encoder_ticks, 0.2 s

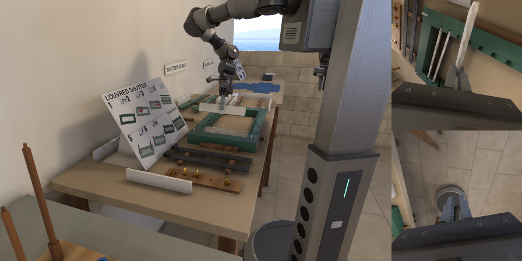R joints 79 43 -104 112 -73 -15 -12, 439 -289 159, 0 0 -100, -18 -98 0, 15. L joints 81 37 -127 111 -73 0 53, 298 357 113, -45 22 -87, 82 -27 -49, 7. Torso joints 941. Base. Camera -824 677 446, 92 -15 -37, -17 -99 0
2951,2540,870,3323,1213,1877,1909,15,2966,2475,606,3306,1214,2050,2650,7,941,0,0,2048

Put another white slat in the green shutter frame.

2949,2540,869,3322,1214,1876,1908,15,2935,2385,595,3341,1187,2040,2688,0,942,0,0,2048
